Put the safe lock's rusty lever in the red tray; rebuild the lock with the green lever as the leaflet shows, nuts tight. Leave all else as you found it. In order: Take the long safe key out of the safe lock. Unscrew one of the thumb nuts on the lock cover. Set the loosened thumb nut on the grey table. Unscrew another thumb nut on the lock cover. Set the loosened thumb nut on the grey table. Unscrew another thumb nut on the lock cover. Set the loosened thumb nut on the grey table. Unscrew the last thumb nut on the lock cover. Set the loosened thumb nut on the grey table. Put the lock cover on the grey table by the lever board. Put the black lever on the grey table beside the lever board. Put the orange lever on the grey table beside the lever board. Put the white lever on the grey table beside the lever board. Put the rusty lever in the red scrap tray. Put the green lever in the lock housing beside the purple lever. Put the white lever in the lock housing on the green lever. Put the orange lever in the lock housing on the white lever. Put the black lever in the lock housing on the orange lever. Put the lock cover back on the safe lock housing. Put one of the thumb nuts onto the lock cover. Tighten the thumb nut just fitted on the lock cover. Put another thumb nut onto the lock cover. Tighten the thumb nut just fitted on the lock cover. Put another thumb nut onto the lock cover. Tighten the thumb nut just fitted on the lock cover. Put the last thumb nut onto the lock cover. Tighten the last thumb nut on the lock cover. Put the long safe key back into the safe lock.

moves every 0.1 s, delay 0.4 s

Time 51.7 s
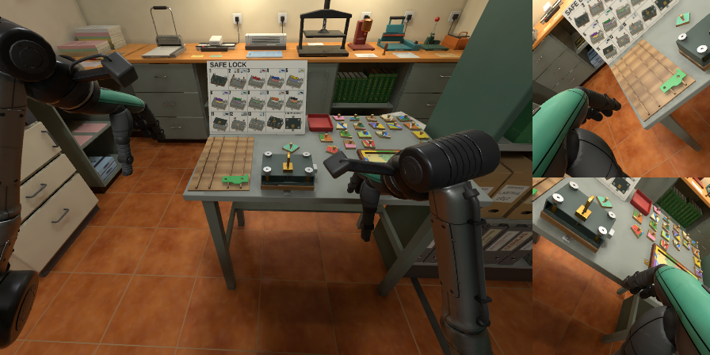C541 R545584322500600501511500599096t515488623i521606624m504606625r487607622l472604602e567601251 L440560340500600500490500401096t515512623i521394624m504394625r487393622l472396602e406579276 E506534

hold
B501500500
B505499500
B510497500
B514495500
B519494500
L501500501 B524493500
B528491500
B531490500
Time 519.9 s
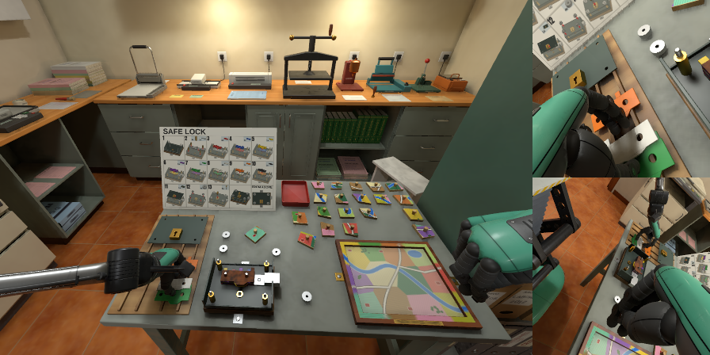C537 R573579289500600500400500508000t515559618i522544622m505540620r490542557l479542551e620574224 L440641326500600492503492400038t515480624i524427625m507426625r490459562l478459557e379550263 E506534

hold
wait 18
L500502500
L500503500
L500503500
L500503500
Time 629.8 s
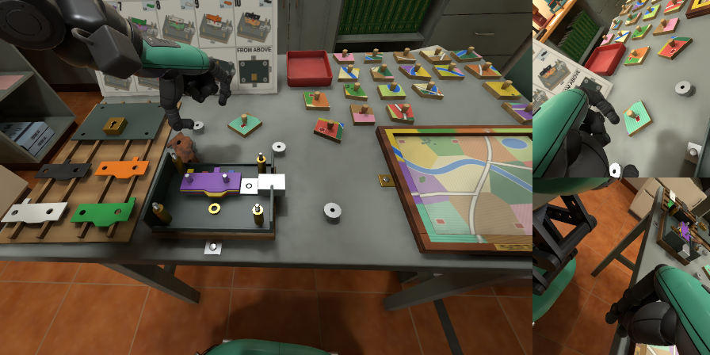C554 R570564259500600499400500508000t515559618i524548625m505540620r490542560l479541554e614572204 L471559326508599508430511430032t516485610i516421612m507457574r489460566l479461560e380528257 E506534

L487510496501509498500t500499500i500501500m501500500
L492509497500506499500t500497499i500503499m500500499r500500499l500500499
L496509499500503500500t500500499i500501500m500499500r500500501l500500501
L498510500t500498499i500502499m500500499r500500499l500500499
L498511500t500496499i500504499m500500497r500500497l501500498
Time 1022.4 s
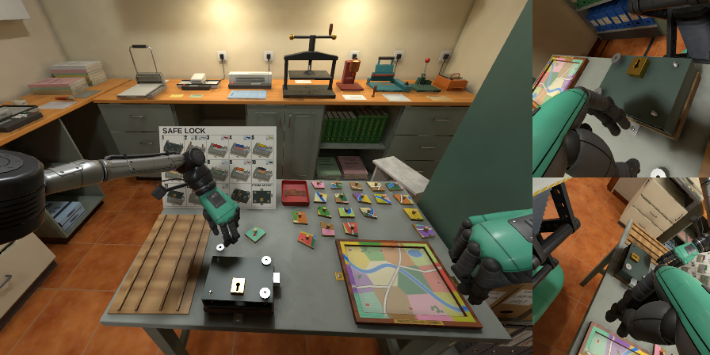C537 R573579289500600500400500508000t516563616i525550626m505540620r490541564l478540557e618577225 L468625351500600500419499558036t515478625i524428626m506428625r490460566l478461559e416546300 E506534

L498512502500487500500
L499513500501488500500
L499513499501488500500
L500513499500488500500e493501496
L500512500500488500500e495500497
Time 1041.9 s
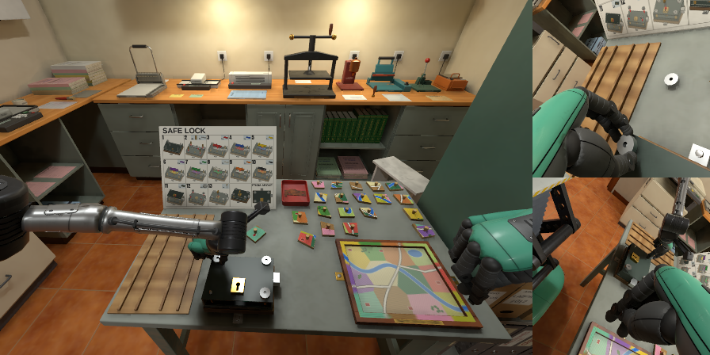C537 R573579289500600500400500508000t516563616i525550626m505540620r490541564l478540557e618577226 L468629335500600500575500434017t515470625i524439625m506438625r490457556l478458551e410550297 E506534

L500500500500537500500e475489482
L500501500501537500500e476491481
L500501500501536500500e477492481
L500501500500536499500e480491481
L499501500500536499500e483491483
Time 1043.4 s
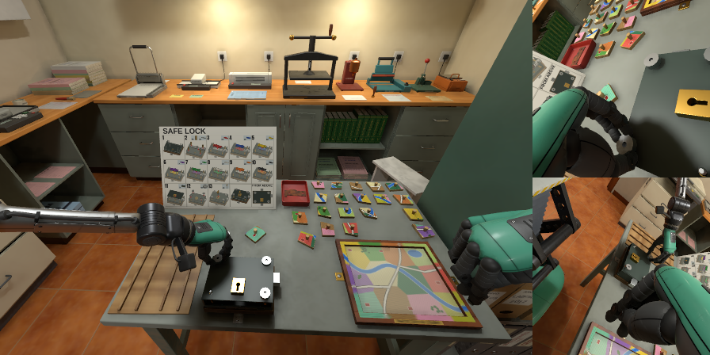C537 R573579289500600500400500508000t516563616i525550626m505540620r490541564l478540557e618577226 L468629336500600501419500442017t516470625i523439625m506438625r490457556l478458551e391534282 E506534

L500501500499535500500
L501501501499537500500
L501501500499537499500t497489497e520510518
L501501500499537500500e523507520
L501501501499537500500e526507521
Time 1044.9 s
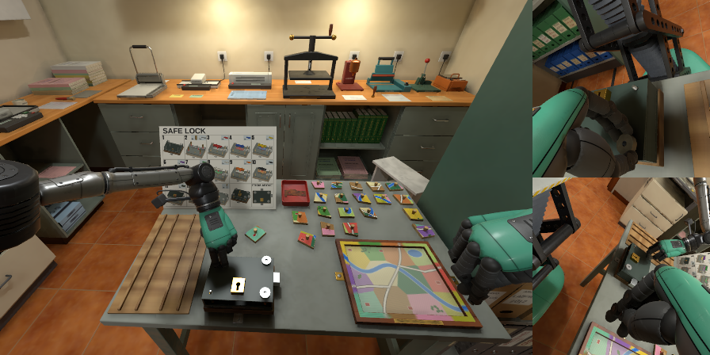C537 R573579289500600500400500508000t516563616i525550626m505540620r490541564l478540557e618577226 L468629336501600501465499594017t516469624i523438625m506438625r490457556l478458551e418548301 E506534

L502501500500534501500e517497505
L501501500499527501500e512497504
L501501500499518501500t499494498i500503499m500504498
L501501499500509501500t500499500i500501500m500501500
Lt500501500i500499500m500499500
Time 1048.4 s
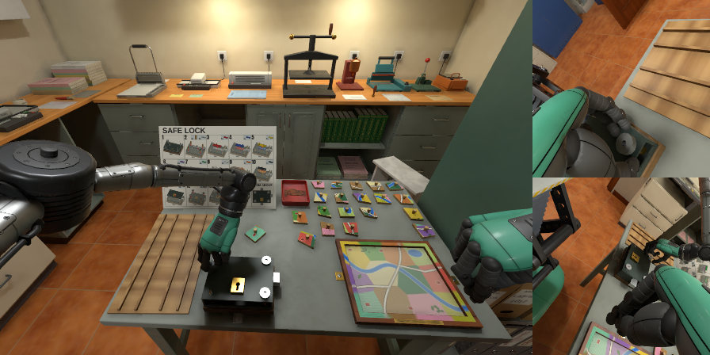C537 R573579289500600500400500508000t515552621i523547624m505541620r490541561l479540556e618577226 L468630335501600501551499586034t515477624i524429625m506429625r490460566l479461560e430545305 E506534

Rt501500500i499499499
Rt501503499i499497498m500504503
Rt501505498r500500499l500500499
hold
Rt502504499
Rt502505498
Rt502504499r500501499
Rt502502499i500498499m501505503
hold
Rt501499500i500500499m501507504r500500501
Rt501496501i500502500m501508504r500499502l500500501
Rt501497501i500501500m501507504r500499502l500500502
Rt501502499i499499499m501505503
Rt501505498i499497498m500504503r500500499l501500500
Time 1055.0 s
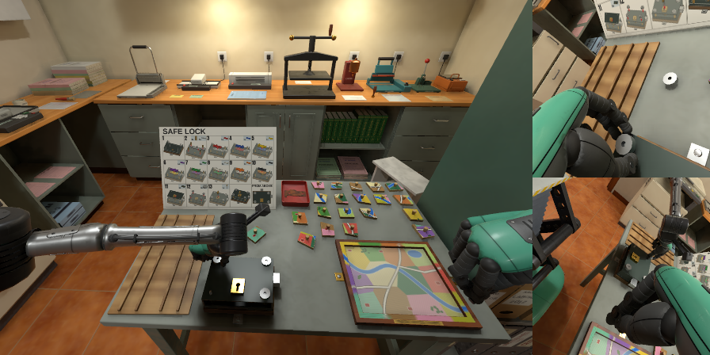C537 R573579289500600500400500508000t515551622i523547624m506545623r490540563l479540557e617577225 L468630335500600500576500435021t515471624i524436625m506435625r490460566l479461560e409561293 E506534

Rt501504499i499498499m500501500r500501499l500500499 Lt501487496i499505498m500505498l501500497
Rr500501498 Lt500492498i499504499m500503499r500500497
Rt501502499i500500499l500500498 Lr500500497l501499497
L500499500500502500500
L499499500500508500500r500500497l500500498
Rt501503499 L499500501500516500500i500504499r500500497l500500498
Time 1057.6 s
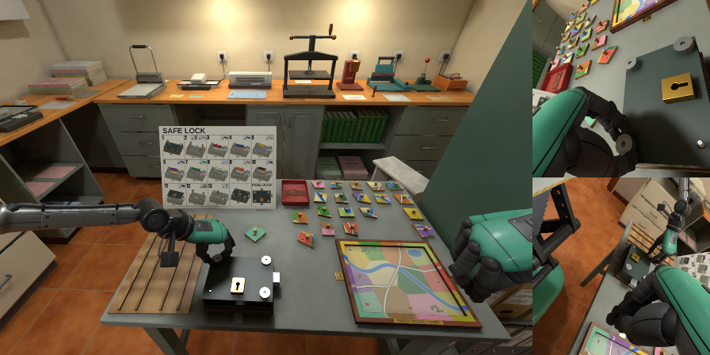C537 R573579289500600500400500508000t515551622i523547624m505545623r490541561l479540555e617577226 L468630336499600501405499469017t516470624i524438625m507437624r490458556l479459551e389543281 E506534

Rt500507497i498496498m500498499 L501499501500537500500e523506521
Rr500500499 L501500502499537500500e526504522
Rm500498499 L501499502499537500500e528504521
Rt500506497i499496498m500499499 L501499501500537501500e529504520
L501499501500537501500e529502518
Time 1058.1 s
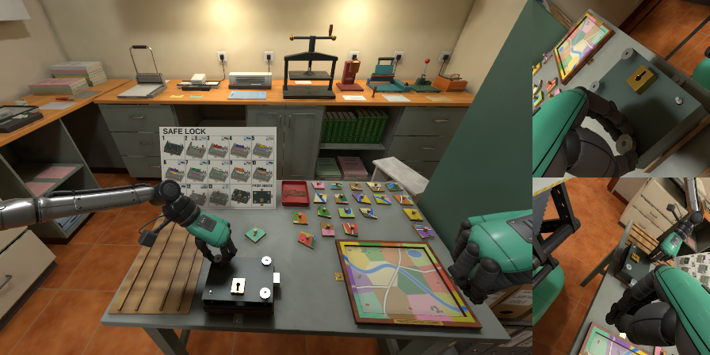C537 R573579289500600500400500508000t516552622i523547624m506545622r490542559l479541554e618577226 L468630336500600501406500533017t516470624i524438625m507437625r490457556l478459551e397549288 E506534

Rt500507497i498495498m500498499 L501499501500537501500e530502517
Rt501510495i498494497m499497498 L502499501500536501500e530501515
Rt500509496i498494498m499497499l500500499 L502499501500536501500e530500513
L502499501500537500500t497491498e528499512
Rt502509496i498494498m500498499r500501499 L502499500500537501500e527495511
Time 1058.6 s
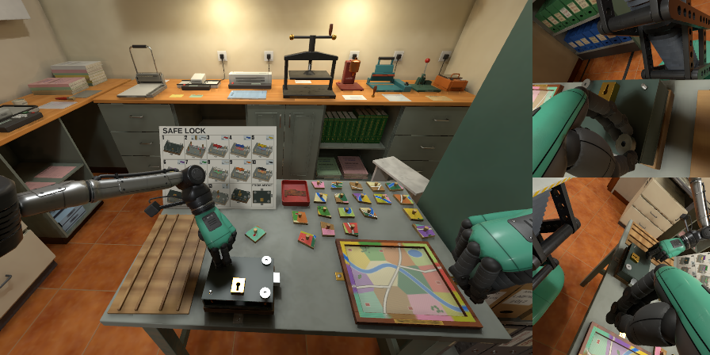C537 R573579289500600500400500508000t516552621i524548624m506545622r490542559l479541554e618577226 L468630336500600501446499584017t516469624i524438625m507437625r490457556l478459551e412550298 E506534

Rt502504498i498496498m501500500 L502499500500537501500e524493510
Rt501502499i499497499m501501501 L502499500500537501500e521494507
Ri499498499m500502501r500499501l501500501 L502499500500535501500e516496505
Rt501502499 L502499499500528501500e512495504
Rt501501500i499498499m500503502 L502499499500519501500t499494498i500503499m500503499
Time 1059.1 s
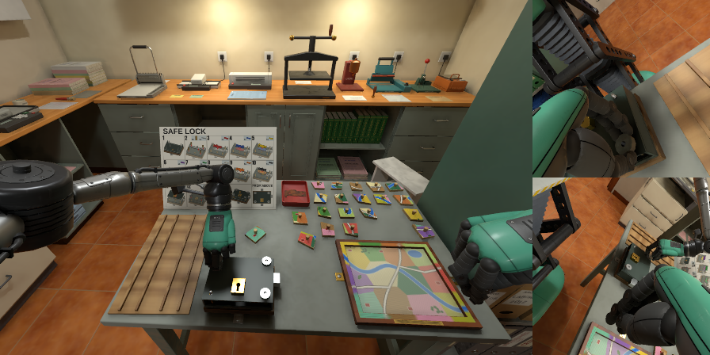C537 R573579289500600500400500508000t515554621i523547624m505543621r490542558l478541553e618577226 L468630336501600501510499600017t515469624i524438625m507436625r490457556l478459551e425549303 E506534

Rt502506497i498496497m500500501 L501499499500510501500t500499500i500501500m500501500
Rt502507497i498495498m500499500 Lt500501500i500499500m500499500
Rt502506497m501500500 L501499499t500501500i500498500m500499500
Rt502507497i499495498m500500499r500501499l500500499 Lt500502500i500498500m500498500
Rt501503499i499497498m500502501 Lt500502500i500497500m500497500
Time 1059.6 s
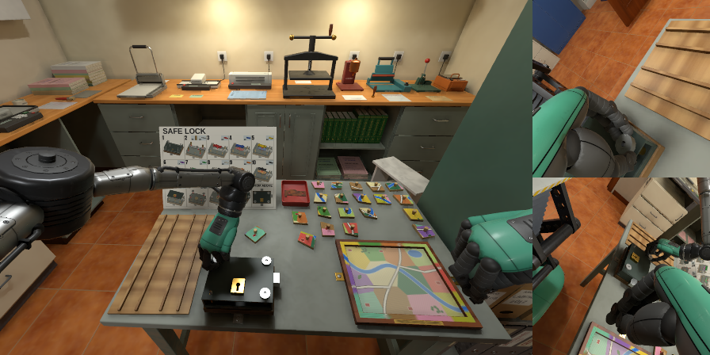C537 R573579289500600500400500508000t515553621i523547624m505543621r490541559l479541554e618577225 L468630336500600501550499586018t515470624i524438625m507436625r490457556l478459551e429547305 E506534

Rr499500500l500499500 Lt500506500i500493500m500494500r500501502l500501502
Rt502507497i498495498m500500501l500500501 Lr501503503l500501504
Rt502509496i498494498m500499500r500500499l500501500 Lr500502506l500501503
Rt502507496l500501499 Lr500501504l501501505
Rt502502499i499497499m500502502r500500499
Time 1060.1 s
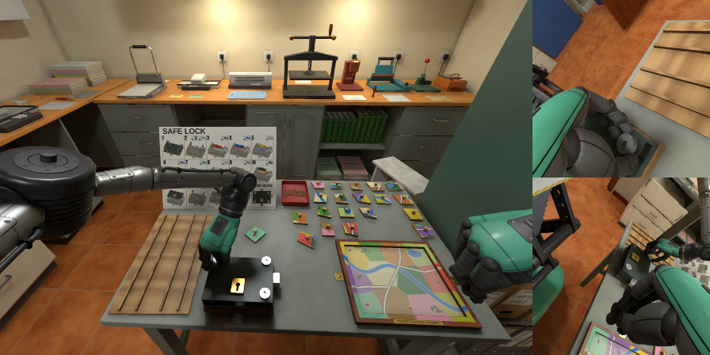C537 R573579289500600500400500508000t515554621i523547624m505543621r490542558l479541553e617577226 L468630336500600501551499586026t515474625i524433626m507432625r490458556l478459552e430547305 E506534

Rm500503502r500500501l500499500 Lr500500502l501501504
Rt502503498i499496498m500502501 Lr500500502l500500502
Rl501500501 Lr500500502
Rt502506498i499495498m500501501 Lr500500502l500500501
Rt503511495i498493497m500499500r500500499l501500500 Lr500500502
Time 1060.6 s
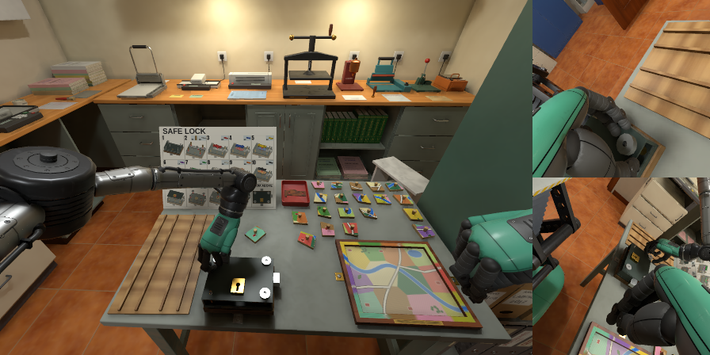C537 R573579289500600500400500508000t514554621i522547625m505542621r490542558l478541553e617577225 L468630336500600501551499586034t515477624i524429626m507429625r490460563l479461558e430547305 E506534

Rt503510496i498494497l500500499
Rt502503498i499497498m500502501
hold
Rt502505497i499495498m500501500l500500501
Rt503512494i498492497m500498499l500501500
Rt503513494m500497499r500501499l500501499
Rt503510495i498494497m500498499r500501498 L500500500500493499500
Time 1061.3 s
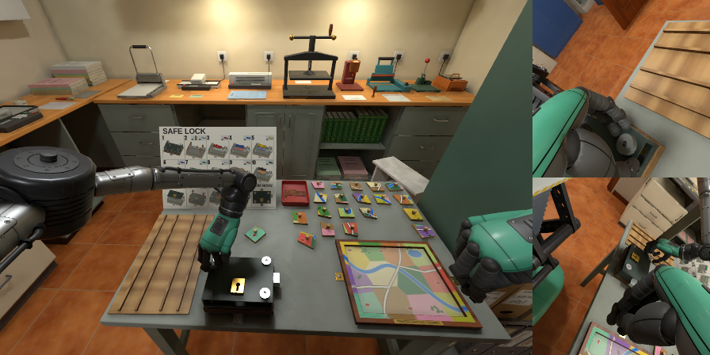C537 R573579289500600500400500508000t514555620i523547624m505542621r490542558l479541552e617577226 L468630336500600501551499586034t515478624i524429626m507429625r490460566l478461560e430547305 E506534

Rt502504498i499497498m500501501r500500499 L500500500500484499500
Rt501502499i499498499m500502501r500500501l501499501 L500500500500471500500
Rt502506497i498496498m500500501 L500500500499459500500e484505495
Rt502508496m500499500 L499500500499453500500e477503492
Rt502507497r500500499 L499500500500452499500e470502489
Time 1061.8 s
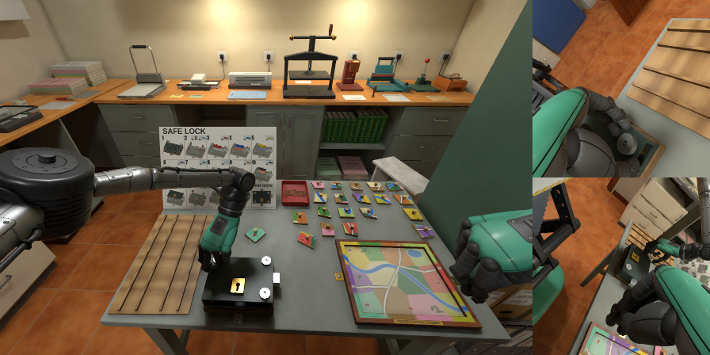C537 R573579289500600500400500508000t515556620i523545623m505542621r490543557l478542552e617577226 L468630336501600501541499591034t515478624i524429626m507429625r490460566l478461560e428548305 E506534

Rt502506497r500500499 L499499500500452499500e466501486
Rm500501500 L499500500500451499500e463501483
Rt502505497 L500500500500451499500e461499479
Rt502507497m500499500 L500500500500451499500e461497476
Rt503509495i498494497l500500499 L500499499500451499500e463495474
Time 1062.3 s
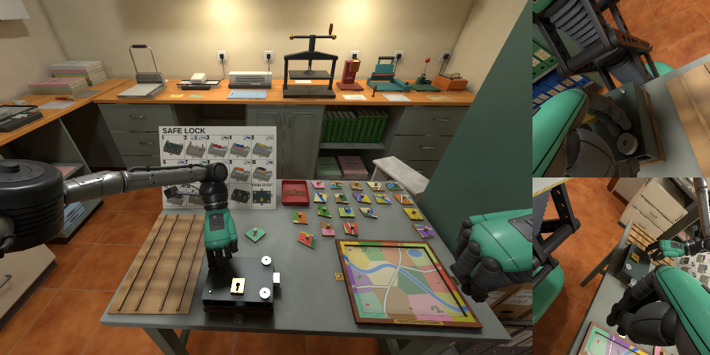C537 R573579289500600500400500508000t515556620i522545623m505542621r490542558l479541553e617577225 L468630336500600501462499592034t515478624i524429626m507429625r490460566l478461560e416550300 E506534

Rm500499500l500501499 L499499499501452500500e465493473
Rt502506497i499496498m501500500 L499500499501452500500e469490474
Rt503508496i499495498m500499500 L500500499501452499500e474488477
Rt503510495m500499500 L501499499501459499500e482485483
Rt502503498i500498499m500502501 L501499499501468499500e491484491
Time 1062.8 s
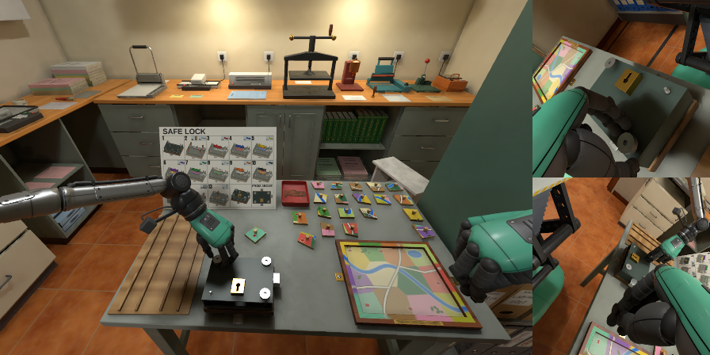C537 R573580289500600500400500508000t514556619i521545623m505541620r490542557l479541552e617578225 L468630337499600500404499529034t515478624i524429626m507429625r490460566l479461560e398548288 E506534

Rt502502499i500498499l500499501 L501499500500472499500
Rt502504498m500501501 L500500499500473499500e495492495
Rt502508496i498496498m500499500 L501500498500474500500e493505491
Rt502507497l500500499 L501499499500474500500e492517488
Rt502507496 L500499500500472500500e493521488
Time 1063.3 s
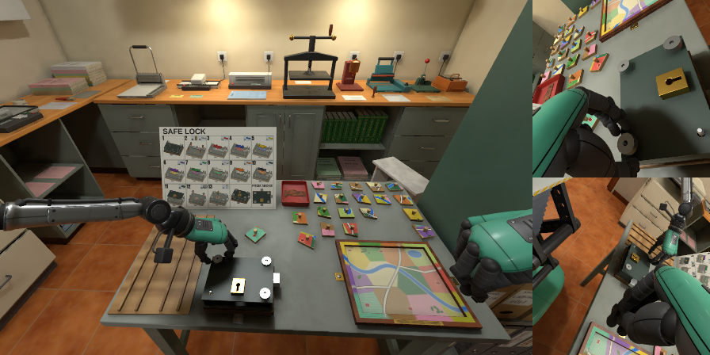C537 R573580289500600500400500508000t515557619i522544623m505541620r490542557l479541552e617578225 L467630337499600500408499460034t515478624i524429625m507429625r490460566l479461560e390541281 E506534

Rt502503499i500497499m500501501 L500502499500466500500e496527490
Rt502502499m500502501 L500499501501458500500e501526496
Rt502503498m500501501l501500501 L499499502501452500500e509521505
Rt501499500i499498499m500503501 L500499502501451500500e517519515
Rt501501500m500502501r500500501 L501499501500451500500e524518521
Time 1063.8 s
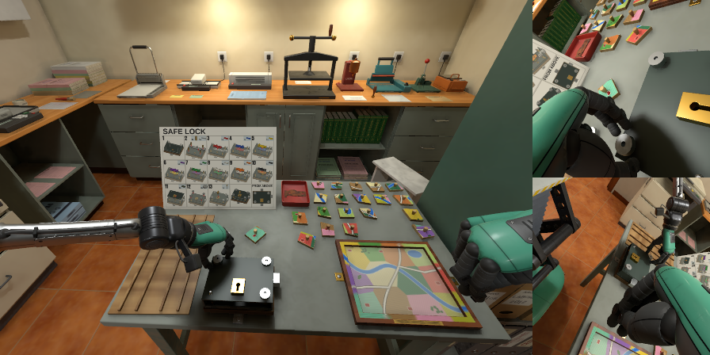C537 R573579289500600499400500508000t515559618i522544623m505540620r490542557l478541552e618577226 L468630335500600499440499420034t515478624i524429625m507429625r490460566l478461560e386548276 E506534

Rt502504498i498496498m500501500 L501501500500451501500e529520525
Rt502506497i498495498m500500501r500500499 L501499500500451501500e534520525
Rt502504498i499496498m500501501l500500499 L500500499499452501500t500499500i500501500m500501500e536517525
L500500499499460501500t500496500i499502500e531511520
Rt502501500i500497499m500502501 L500500500499472501500t500499500i500501500
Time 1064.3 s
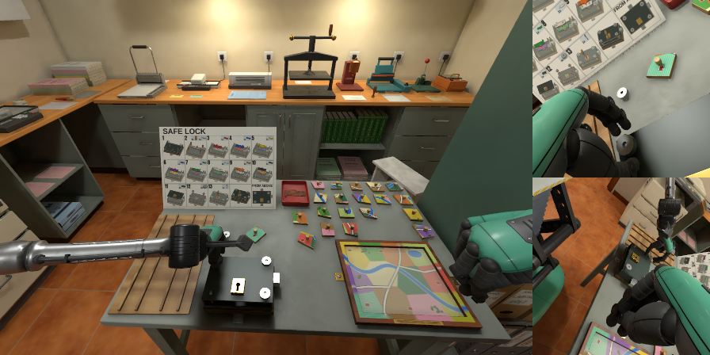C537 R573579289500600500400500508000t515559618i522544623m505541620r490542558l479541553e617577226 L467630336501600500523500403034t515478624i524429625m507429625r490460566l479461560e395559283 E506534

Rt502502499i499497499r500500501 L500500499499484501500
Rt502501499i499498499l500500501 L500500499
Rt501499500i499498499m501503501
Rt502502499i499497498m500502501 Lt500499500i500502500m500501500
Rt502504498i499496498m500501501 Lt500495500i500506500m500505500
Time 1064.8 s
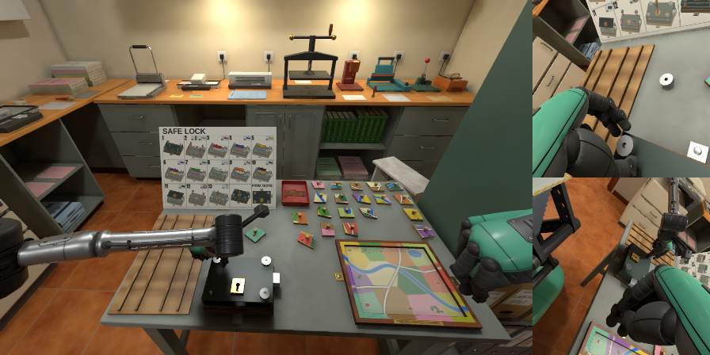C537 R573579289500600500400500508000t515560618i523544623m505541620r490542557l479541552e617577225 L468630335501600500575499434031t515476624i524430625m507430625r490460566l479461560e408565291 E506534

Rt502505498m500500501
Rt502505497i498496498r500500499l500501499 Lt500495500i500506500m500505500
Rt501502499i499498499m500501500 Lt500495500i500506500m500505500
Rt501500500m500502501 Lt500501500i500506500m500505500
Rt502502499i499497499m500501501 Li499501499m500505500
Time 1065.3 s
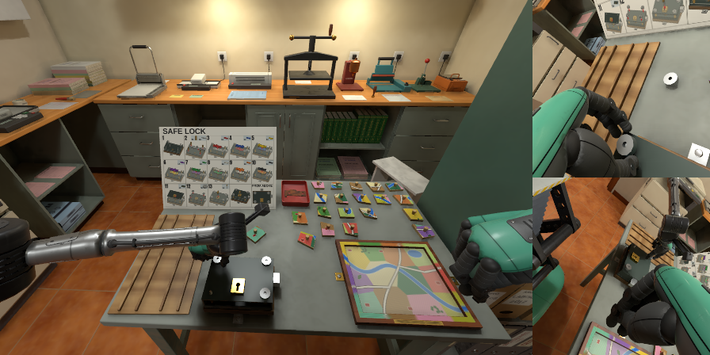C537 R573579289500600500400500508000t516560618i523544623m505541620r490542558l479541552e617577226 L468630335501600500576500435023t515473625i524435626m507434625r490460566l479461560e408565291 E506534

Rt502504498i498496498m500500501 Lt501494498i499503498m499501499
Rt502503499i499497499m500501501 Lt501488497i499504498m499502498r500499498l500500498
Rt501501500i499498499m500502501 Lt501487497i499505499r500500497l501500497
Rt502500500r500500501l500499501 Lt501490498r500500497
Rt501498501i500499499m501503501 Li499506499m500503499r500500497l501499497
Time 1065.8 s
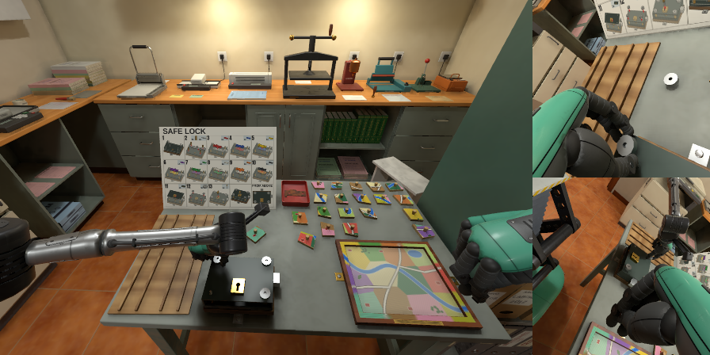C537 R573579289500600500400500508000t515560618i522544623m505540620r490542557l478542552e618577225 L468630335501600500576500435020t515473625i524438625m507438626r490460566l479461560e408565291 E506534

Rt502500500i500498499m500502501 L499500500500501500500r500500497
Rt502502499i499497499 L500500500500508500500r500500497l500500498
L500500500500516500500t501490498i499506498r500500497l500500498
Rm500501501 L500500500500526500500l500500498
L499500500500533500500i499507498m500503499r500499497l500499498
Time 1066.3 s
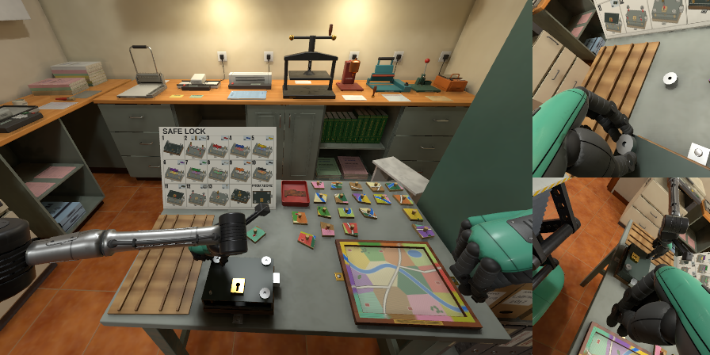C537 R573579289500600500400500508000t516560618i522544623m505541620r490542558l478541552e617577226 L468630335501600500575500434018t515470624i524438626m506437625r490460561l479460555e408565291 E506534

Rt502501499 L499500500500536500500t500489497l500499498e474484485
Rt502500500m500502501 L499500501501536500500t500488497m500504499e475483484
Rt502501500 L500500501501536500500i498507498r500499499l500499499e476484482
Rt502502499m500501501 L499500501500536500500e478486482
L499500501500537499500r500498499e481486483
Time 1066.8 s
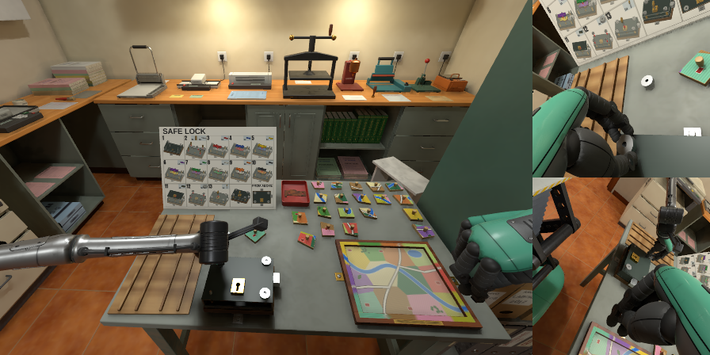C537 R573579289500600500400500508000t515560618i522545623m505540620r490542558l478541552e617577226 L468630335500600499536500407017t515470625i525438626m506438625r490459557l479459552e398559286 E506534

Rt502501499m500502501 L499500501500537499500
Rt502501500 L499500501500537500500
Rt502502499m500502501 L500501500500536500500
Rt502503499i499496498m500501501 L500501500500536499500
Rt502502499i499497498 L500500500499536499500e501482505
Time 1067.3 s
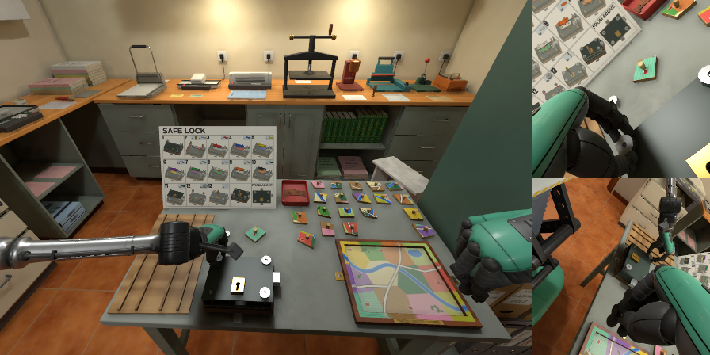C537 R573579289500600500400500508000t515560618i522544623m505540620r490542558l478541552e617577226 L468629336500600500471500404017t516470625i524439626m506439625r490457556l478458551e388552277 E506534

L499500501500533500500t499488497r499500500e505483510
L499501501500530500500
Rt502504498i499496499r500500499 L499501501500531500500
Rt502505498m501500500l500501499 L500501501500533500500
Rt502502499i499497499m500501501 L500501501500535500500
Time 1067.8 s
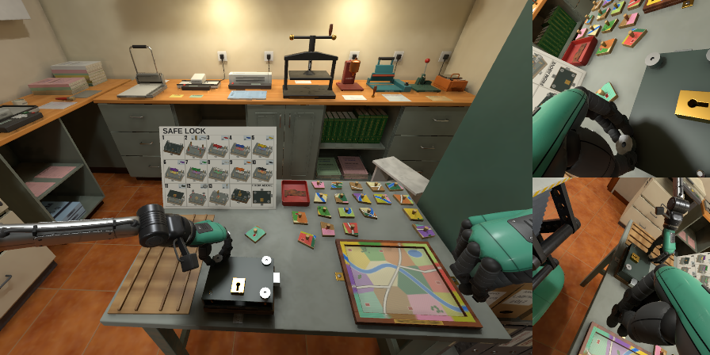C537 R573579289500600500400500508000t515560618i521544622m505540620r490542558l478541552e618577226 L468630336499600500419499441016t515470625i524439626m506438625r490457556l478458551e387544278 E506534

Rt501495503i500500499m501505503l501500500 L500500501500536500500
Rt500490504i501502500m501507504r500499502l501499502 L500500501499537500500
Rt501496502i500499500m501505503r500499503 L501500501499537500500t498489496e522507520
Rt501499500i499498499m500503501r500500502 L501500501499537500500e525505521
Ri499498499 L501500501500537500500e527505521
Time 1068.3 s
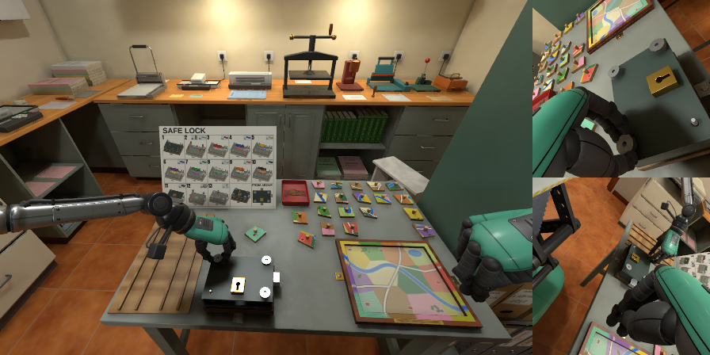C537 R573579289500600500400500508000t515560618i522545623m505540620r490542557l478542552e618577226 L468629336499600501400499497016t515469625i524439626m506438625r490457556l478458551e392547283 E506534

Rt501498501m500504502 L501500501500537500500e528505521
Rt502504498i499496498m500500501r500500499l500500499 L501500501500537501500e529504520
Rt502505498i499495498r500500498 L501500501500537501500e530503519
Rt502504498i499496498l500501499 L501499501500537501500e530501517
Rt501499501i500499500m500503502 L501500500500537501500t497489497e530500515
